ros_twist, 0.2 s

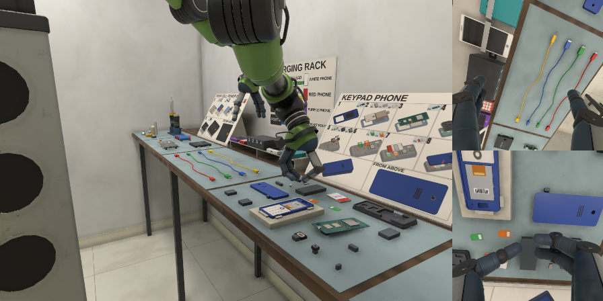R 479 -91 41, -1 0 -100, 11 99 0, 16, tips 0 -17 129, 12 16 131, -12 16 130. L 638 239 186, 0 0 -100, -100 0 0, 126, tips 0 75 145, 12 -74 147, -12 -74 147. Base. Camera -132 -477 280, 66 72 -21, 74 -68 -2

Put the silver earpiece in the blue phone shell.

right_twist: {linear: {x: 0.039, y: 0.011, z: 0.000}, angular: {x: 0.00, y: 0.02, z: 0.73}}
right_gripper: {position: 0.016}
right_thumb: {thumb_x: 0.000, thumb_y: 0.000, thumb_z: 0.000}
right_index: {index_x: 0.000, index_y: 0.000, index_z: 0.000}
right_middle: {middle_x: 0.000, middle_y: 0.000, middle_z: 0.000}
left_twist: {linear: {x: 0.000, y: 0.000, z: 0.000}, angular: {x: 0.00, y: 0.00, z: 0.00}}
left_gripper: {position: 0.126}
left_thumb: {thumb_x: 0.000, thumb_y: 0.000, thumb_z: 0.000}
left_index: {index_x: 0.000, index_y: 0.000, index_z: 0.000}
left_middle: {middle_x: 0.000, middle_y: 0.000, middle_z: 0.000}
cmd_vel: {linear: {x: 0.000, y: 0.000}, angular: {z: 0.00}}
